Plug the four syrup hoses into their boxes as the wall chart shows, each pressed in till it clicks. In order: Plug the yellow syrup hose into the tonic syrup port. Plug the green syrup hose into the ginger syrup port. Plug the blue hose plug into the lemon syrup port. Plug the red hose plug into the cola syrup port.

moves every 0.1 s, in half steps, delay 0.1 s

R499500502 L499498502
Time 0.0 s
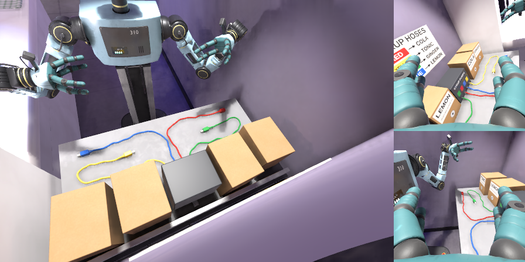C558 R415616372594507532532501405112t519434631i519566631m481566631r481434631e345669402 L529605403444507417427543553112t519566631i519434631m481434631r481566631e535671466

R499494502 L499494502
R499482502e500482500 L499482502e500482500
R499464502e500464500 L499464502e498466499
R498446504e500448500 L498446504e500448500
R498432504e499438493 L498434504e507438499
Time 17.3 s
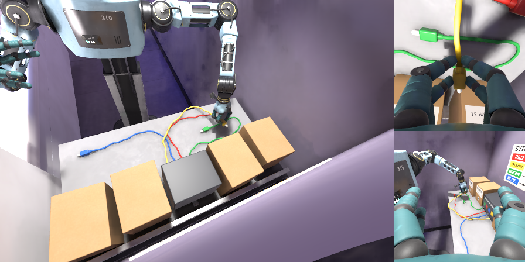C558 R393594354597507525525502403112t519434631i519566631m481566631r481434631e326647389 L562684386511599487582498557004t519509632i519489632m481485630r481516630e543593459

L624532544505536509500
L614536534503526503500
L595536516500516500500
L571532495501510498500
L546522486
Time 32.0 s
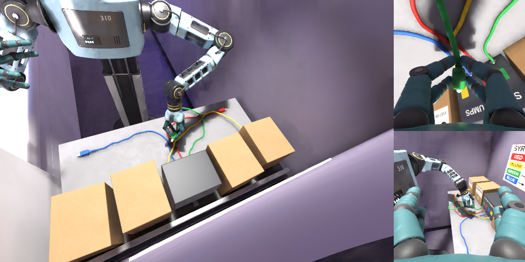C558 R391594353597507524524502403112t519434631i519566631m481566631r481434631e324647390 L498682357508592463595482475002t519507632i519489631m481484630r481515631e541611433

B504492491
B504492490
B504491488
B504491488
B505491488
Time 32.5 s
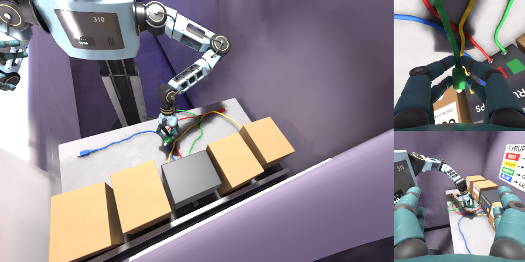C558 R383594351598507520520502402112t519434631i519566631m481566631r481434631e317647390 L490682351506592463594482472002t519507632i519489631m481484630r481515631e537611426

B505491488
B505491488
B504491489
B503492491
B503494492
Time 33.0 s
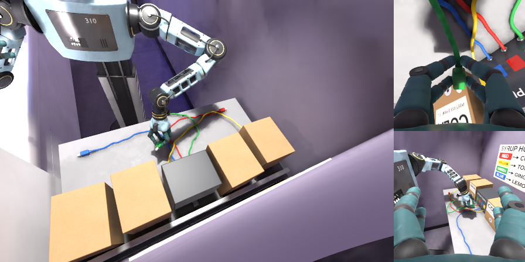C558 R375594349598507516516502401112t519434631i519566631m481566631r481434631e311647391 L482682344505593462593482468002t519507632i519489631m481484630r481515631e532611418

B503495493
B502496495
hold
B500499499
B501499498
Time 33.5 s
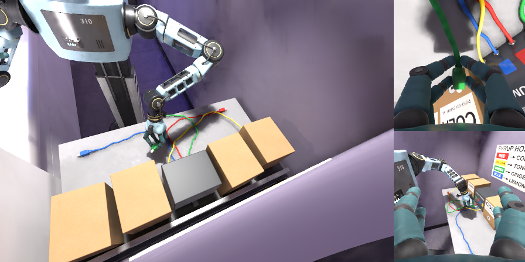C558 R372594349599507514514502401112t519434631i519566631m481566631r481434631e309647392 L479682342504593462593482467002t519507632i519489631m481484630r481515631e530611415

B502497496
B503495493
B503493491
B504492489
B504491489
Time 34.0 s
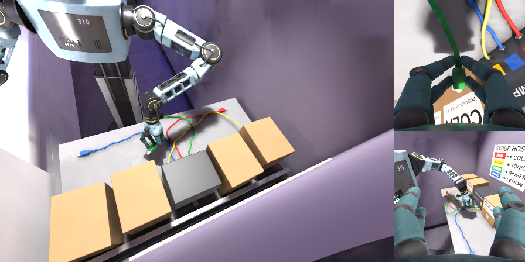C558 R367594348599507512512502401112t519434631i519566631m481566631r481434631e305647392 L474682339503593462592482464002t519507632i519489631m481484630r481515631e526611410

B504491489
B504491489
B504492490
B503494492
B502496494
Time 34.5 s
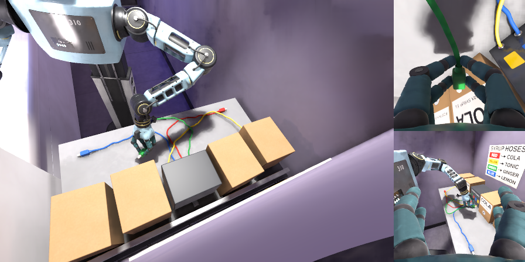C558 R360594347599507508508502400112t519434631i519566631m481566631r481434631e299647394 L466682334502593462590482461002t519507632i519489631m481484630r481515631e521611403

B501497497
hold
hold
Lt500463471
hold
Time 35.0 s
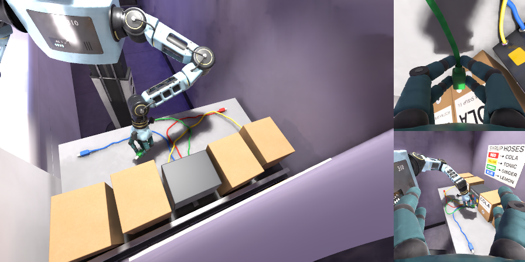C558 R359594347599507508508502400112t519434631i519566631m481566631r481434631e298647394 L465682333502592462590482460002t519507632i519489631m481484630r481515631e520611402

hold
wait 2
L483500494500498500500
L464502487502494502500
L441504478503486507500
L428506473504476511500
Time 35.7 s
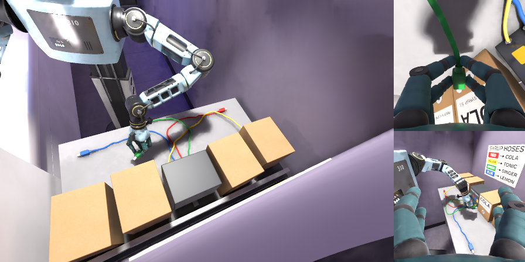C558 R359594347599507508508502400112t519434631i519566631m481566631r481434631e298647394 L460682331502593463591483463002t519507632i519489631m481484630r481515631e518614398

L418506471503468517500
L410506470502464523500
L405504467499462524500
L401502466501460527500
L401504464501458525500
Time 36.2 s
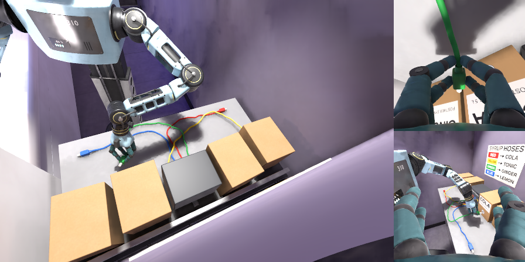C558 R359594347599507508508502400112t519434631i519566631m481566631r481434631e298647394 L443684324497593464599497486002t519507632i519489631m481484630r481515631e508624386

L402506462505456524500
L406510459511458516500
L415514458518460510500
L427518459524462501500
L435520460529464496500
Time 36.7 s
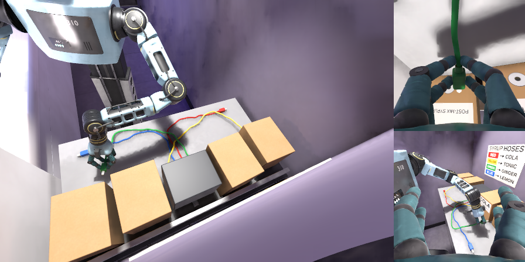C558 R359594347599507508508502400112t519434631i519566631m481566631r481434631e298647394 L425687316497596472599507516002t519507632i519489631m481484630r481515631e490632373

L444522456528468493500
L452526454524472495500
L469526451515480497500
L485524454
L497514467502494500500
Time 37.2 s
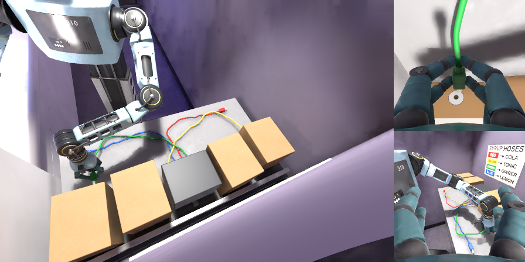C558 R358594347599507508508502400112t519434631i519566631m481566631r481434631e298647394 L416692306505599488594500534002t518507632i519489631m481484630r481515631e470632365

hold
hold
L502500500
hold
hold
L506500489500502500500
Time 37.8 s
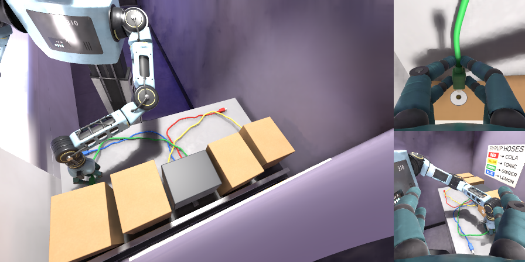C558 R358594347599507508508502400112t519434631i519566631m481566631r481434631e298647394 L416693304504599488594500534002t518507632i519489631m481484630r481515631e468631364

L511502478502502500500
L512502470502504500500
L512502470
L511500476
L510498480
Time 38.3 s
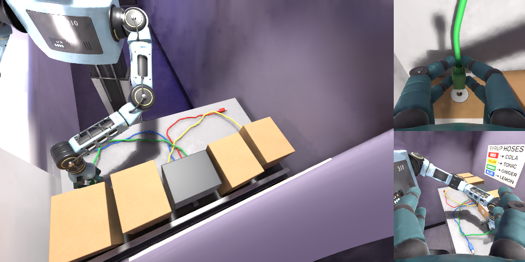C558 R358594347599507508508502400112t519434631i519566631m481566631r481434631e298647394 L418694298504599489595500533002t518507632i519489631m481484630r481515631e465630362

L508498481
L508498481
L510498482m500546462
L511498478
L511500476
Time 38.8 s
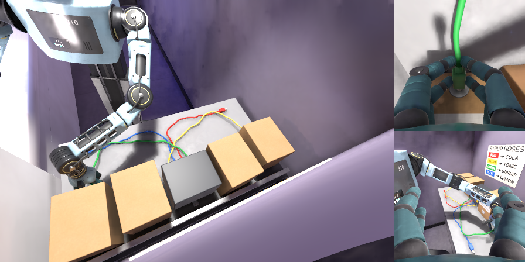C558 R358594347599507508508501400112t519434631i519566631m481566631r481434631e298647394 L419694295504599489595500532002t518507632i519489631m481484630r481515631e462628361

L511498476
L511500478
hold
L507500487
hold
hold
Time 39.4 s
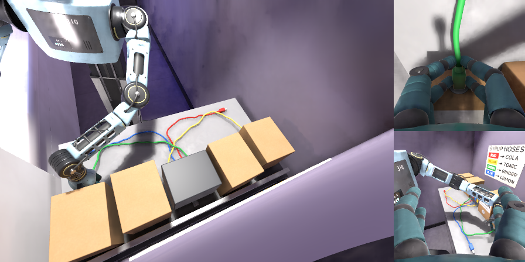C558 R358594348599507508508501400112t519434631i519566631m481566631r481434631e298647394 L420694293504599489595500532002t518507632i519489631m481484630r481515631e460627361

L502500498
L499500506
L498500508
hold
hold
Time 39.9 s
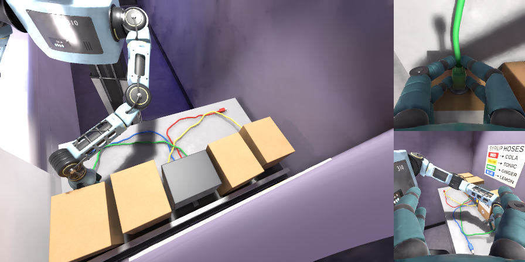C558 R359594346599507508508502400112t519434631i519566631m481566631r481434631e298647394 L419694294504599489595500533002t518507632i519489631m481484630r481515631e462628361

hold
hold
hold
Lt500467476i500544463m500542468r500457466
Lt500490491i500522486m500522488r500478487
Lt500520499i500487499m500490500r500510500
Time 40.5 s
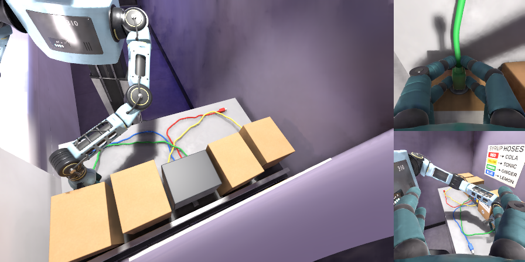C558 R358594347599507508508502400112t519434631i519566631m481566631r481434631e298647394 L419694294504599489595500533003t518509632i519489631m481484630r481516631e462628361

Lt500530499i500472500m500477501r500523500
Lt500532500i500467501m500474501r500525501
Lt500516500i500479501m500482501r500518501
Lt500504500i500493500m500494500r500507500
Lr500501500
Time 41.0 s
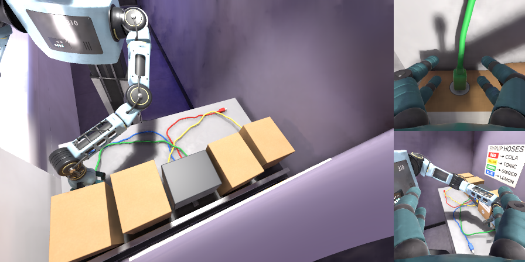C558 R358594347599507508508502400112t519434631i519566631m481566631r481434631e298647394 L419694294504599489595500533063t518540631i519461631m481460631r481540631e462628361

L500490508r500499500
L496470522t500499500e519492498
L493454535500506502500
L488446549497516504500
L489452555493526505500
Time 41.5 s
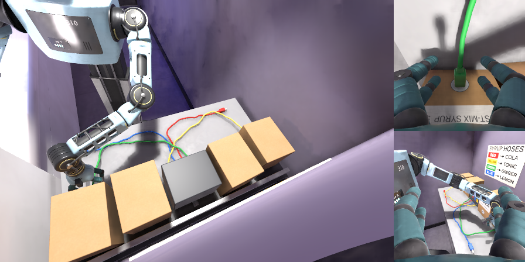C558 R358594347599507508508502400112t519434631i519566631m481566631r481434631e298647394 L418688298503599488595501530062t518539631i519461631m481461631r481539631e468628362

L489466553486536507500
L492480551480540508500
L493492547476542507500
L493498547476542507500
L490500549476542505500
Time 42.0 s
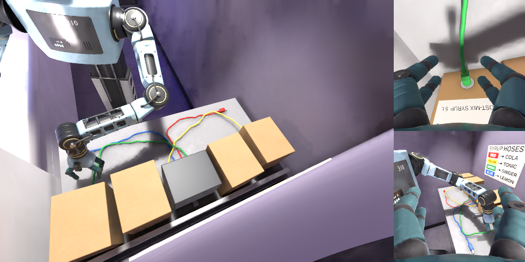C558 R358594347599507508508502400112t519434631i519566631m481566631r481434631e298647394 L415684307494597475600507504062t518539631i519461631m481461631r481539631e480630367

L490502551479544502500
L487500553482546496500
L487500553487546493500
L485500552492548490500
L486500550494548489500
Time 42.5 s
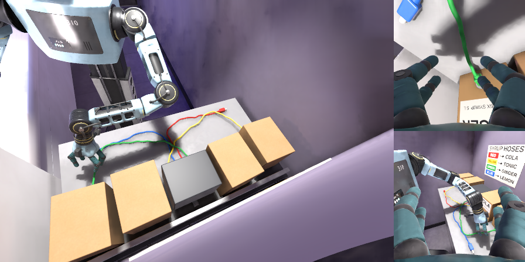C558 R358594347599507508508502400112t519434631i519566631m481566631r481434631e298647394 L412684317486593466596504472062t518539631i519461631m481461631r481539631e488631371

L486500550494548489500
L486502550494548489500
L486502548496548489500
L486502548498548487500
L485502546503548486500e498486489
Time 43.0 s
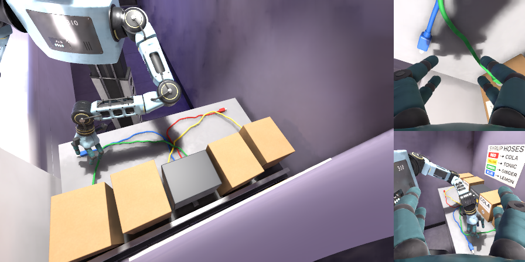C558 R358594347599507508508502400112t519434631i519566631m481566631r481434631e298647394 L409684327483593468581495441062t518539631i519461631m481461631r481539631e490629372

L485506546503548486500e495486487
L483506545502548488500
L485508544502546490500
L485508544500544492500
L483510545497536493500
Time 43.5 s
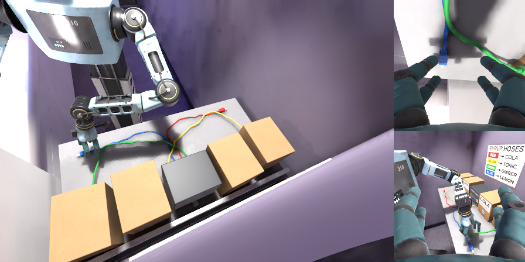C558 R358594347599507508508502400112t519434631i519566631m481566631r481434631e298647394 L406686335482595475557490419062t518539631i519461631m481461631r481539631e489627370

L482512547495528495500
L483510542496518497500
L490508529498510500500
L495504515
hold
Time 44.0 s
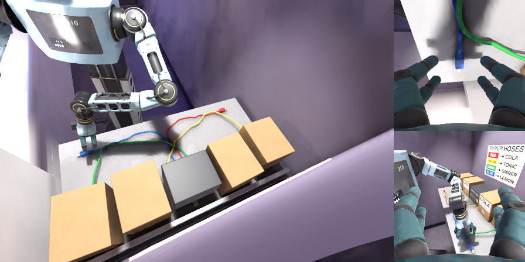C558 R358594347599507508508502400112t519434631i519566631m481566631r481434631e298647394 L403688342480595475545487412062t518539631i519461631m481461631r481539631e488629370

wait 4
L504498503
hold
L504500503
hold
hold
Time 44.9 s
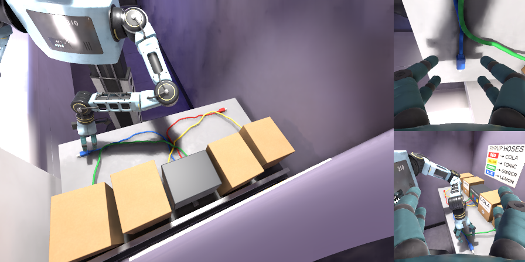C558 R358594347599507508508502400112t519434631i519566631m481566631r481434631e298647394 L403688343480595476545487412062t518539631i519461631m481461631r481539631e488629370

L490516490507500495500t500495500i500505500m500505500r500495500
L480534478516500493500
L475546471525502489500t500495500i500505500m500505500r500495500
L477546473527502489500t500495500i500505500m500505500r500495500
L484544480522500490500t500495500i500505500m500505500r500495500
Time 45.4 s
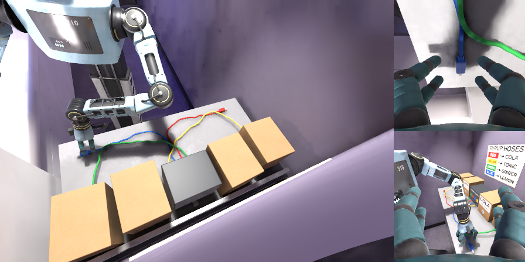C558 R358594347599507508508502400112t519434631i519566631m481566631r481434631e298647394 L400695339485598486544494411050t518533631i519466631m481466631r481534631e481630367

L490544490516500493500t500495500i500505500m500505500r500495500
L496542497509500496500t500495500i500505500m500505500r500494500
L500536500t500495500i500505500m500505500r500494500
L502524500t500495500i500505500m500505500r500494500
L502512502500500500500t500495500i500505500m500506500r500494500
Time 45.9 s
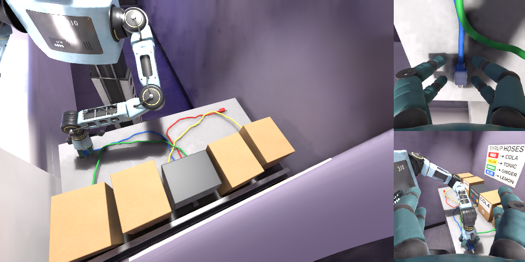C558 R358594347599507508508502400112t519434631i519566631m481566631r481434631e298647394 L398703337488599494544500410035t518525631i519473631m481473631r481526632e475632366

L502504502t500495500i500506500m500506500r500494500
Lt500495500i500505500m500506500r500494500
Lt500495500i500505500m500506500r500494500
Lt500495500i500505500m500506500r500494500
Lt500495500i500505500m500506500r500494500
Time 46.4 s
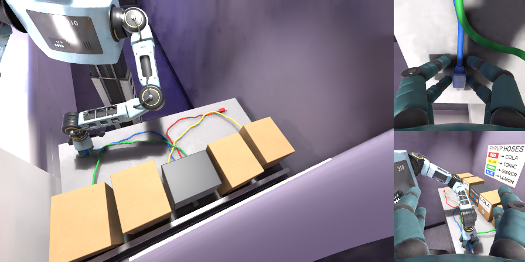C558 R358594347599507508508502400112t519434631i519566631m481566631r481434631e298647394 L398703337488599494544500410020t518517631i519481631m481481631r481518632e475633367

Lt500495500i500505500m500501500r500499500
Lt500495500i500505500r500499499
Lt500495500i500505500
Lt500495500i500505500m500501499
Lt500495500i500505500
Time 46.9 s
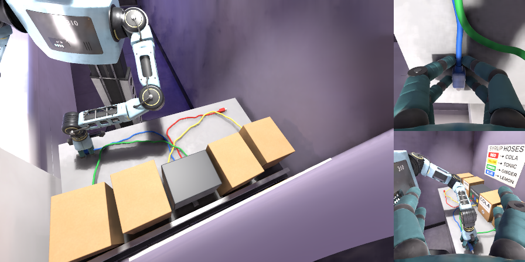C558 R358594347599507508508502400112t519434631i519566631m481566631r481434631e298647394 L398703337488599494544500410007t518510632i519487632m481481632r481517632e475633367

Lt500494499i500506499
Lt500498499i500507499
Lt500491496i500513495m500511496r500489496
Lt500477487i500532480m500532484r500469483
Lt500466476i500545461m500546467r500455466
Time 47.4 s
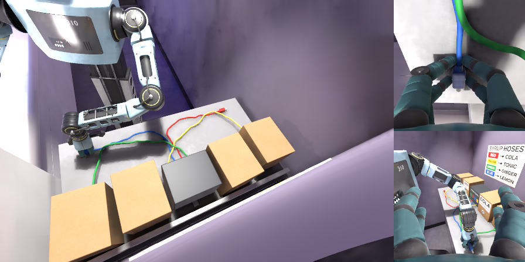C558 R358594347599507508508502400112t519434631i519566631m481566631r481434631e298647394 L398703337489599494544500410005t519510632i519489632m481483631r481515631e475633367

Lt500463471i500548454m500548460r500453459
L502490502t500463472
L504470503r500453460
L511446504500498500500
L525426505500496500500
L551416510500490500500
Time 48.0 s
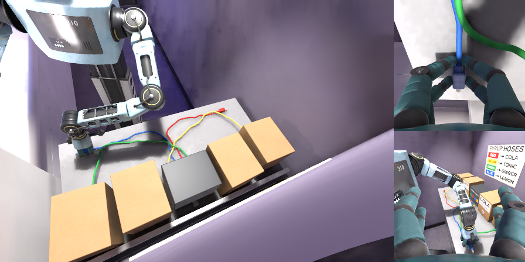C558 R358594347599507508508502400112t519434631i519566631m481566631r481434631e298647394 L399698338488599494544500410004t519510632i519489632m481484631r481515631e477630366

L582418519498482502500
L609432526493472503500
L626452531487464504500
L632472535483458505500
L632488535479456504500
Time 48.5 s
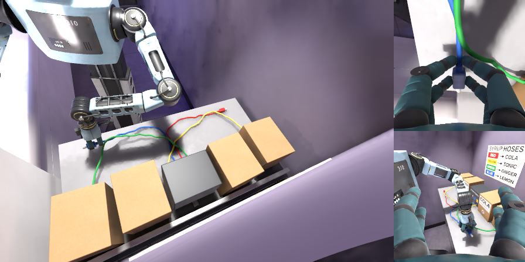C558 R358594347599507508508502400112t519434631i519566631m481566631r481434631e298647394 L416684341488598487558497419004t519510632i519489632m481484631r481515631e498624375

L629496530477454504500
L628502524479452502500i500547455
L629502516482452500500
L634502504486450499500
L640500502490450498500
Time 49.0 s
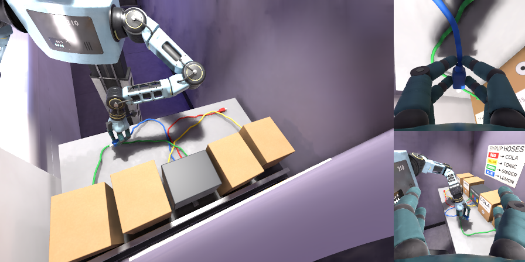C558 R358594347599507508508502400112t519434631i519566631m481566631r481434631e298647394 L442684346492595469581488443004t518510632i519489632m481484631r481515631e516617396

L644500502495450497500
L647500511499450496500
L647498519501450496500
L647498532501450496500
L644498543503450496500
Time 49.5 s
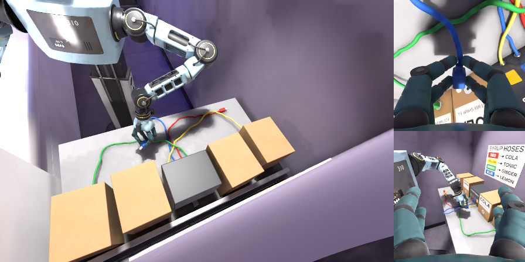C558 R359594347599507508508502400112t519434631i519566631m481566631r481434631e298647394 L472684347505594466596486475004t518510632i519489632m481484631r481515631e524604414

L638498552504452499500
L631496559510452502500m500547461
L625496558513452507500e496442571
L622496551516454511500e492454560
L623500539515454517500e492466549
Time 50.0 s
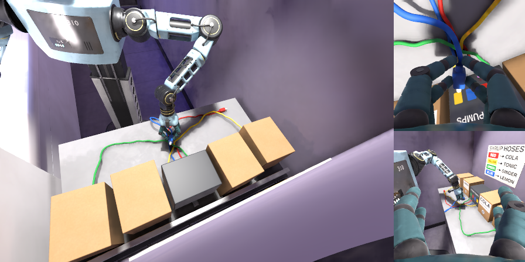C558 R359594347599507508508502400112t519434631i519566631m481566631r481434631e298647394 L499684357514596475599488507004t518510632i519489632m481484631r481515631e524590429

L624504531514454519500
L629512526513456519500
L632524524509458516500
L629532518504464511500
L618538511501472506500
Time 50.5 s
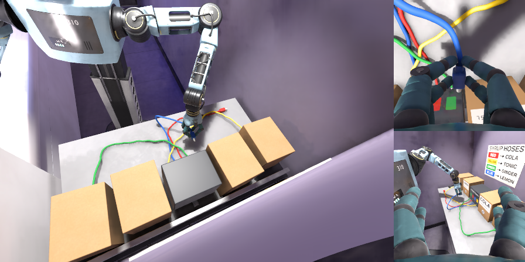C558 R359594347599507508508502400112t519434631i519566631m481566631r481434631e298647394 L524686364507599487593498537004t518510632i519489632m481484631r481515631e523587433

L598536499
L575532484500492500500
L549522479
hold
hold
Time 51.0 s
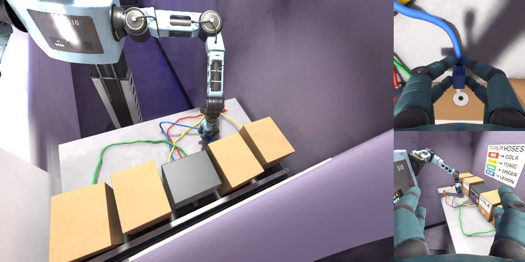C558 R359594347599507508507502400112t519434631i519566631m481566631r481434631e298647394 L542693362505599488589501546004t518510632i519489632m481484631r481515631e525592428

hold
L498498502
hold
hold
L505500487502500500500
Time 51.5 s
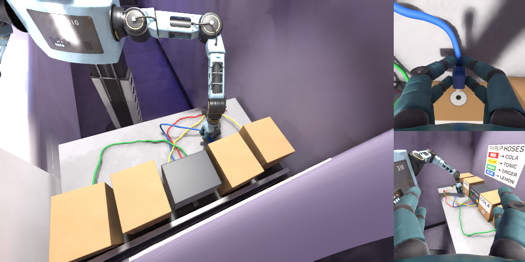C558 R359594347599507508508502400112t519434631i519566631m481566631r481434631e298647394 L542693362506599488589500546004t518510632i519489632m481484631r481515631e525592427

L511500476506500501500
L515500468
L514500470506500501500
L511500474
L511498478
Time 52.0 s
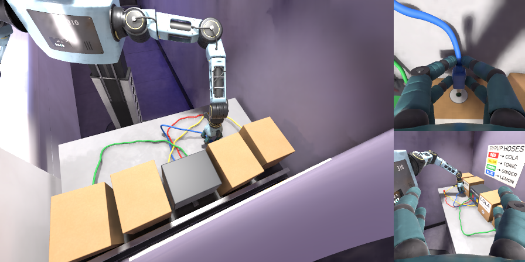C558 R359594347599507508508502400112t519434631i519566631m481566631r481434631e298647394 L545694357505600491589500546004t518510632i519489632m481484631r481515631e525596422

L510498482
L507498483
L508498481
L511498478
L513500474
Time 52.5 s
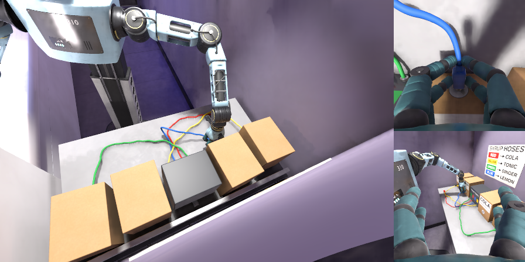C558 R358594347599507508508501400112t519434631i519566631m481566631r481434631e298647394 L547694353504600492589500547004t518510632i519489632m481484631r481515631e525599419

L511498476
L511500478
hold
hold
hold
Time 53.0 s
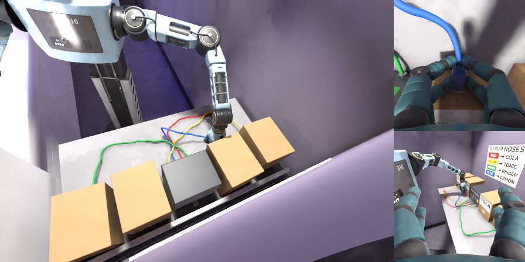C558 R358594348599507508508501400112t519434631i519566631m481566631r481434631e298647394 L547694352504600493589500547004t518510632i519489632m481484631r481515631e525600417

L500500498
L497500505
L494500507
hold
L495500505
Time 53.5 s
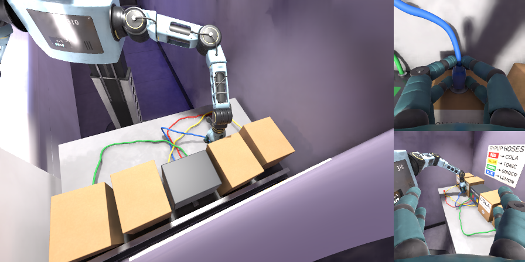C558 R359594347599507508507502400112t519434631i519566631m481566631r481434631e298647394 L547694352505600492589500546004t518510632i519489632m481484631r481515631e525599419

hold
hold
E508497
E531490
E557481
E572476
